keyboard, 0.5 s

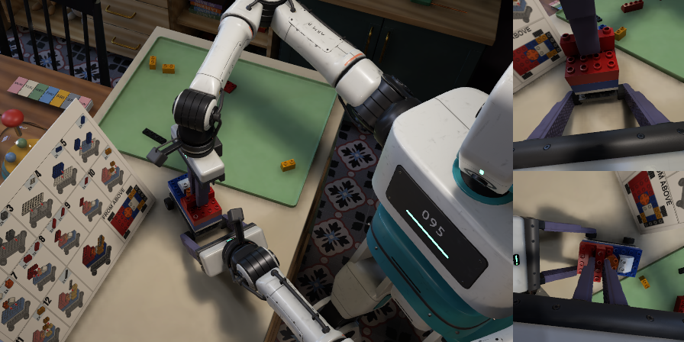R -62 994 653, 0 100 0, -51 0 86, 15. L -48 1091 628, -39 64 66, 86 0 51, 89. Base. Camera 1110, 4 81 59, 100 -5 0

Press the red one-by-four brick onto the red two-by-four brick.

R> f2 s1 x15 L> x10
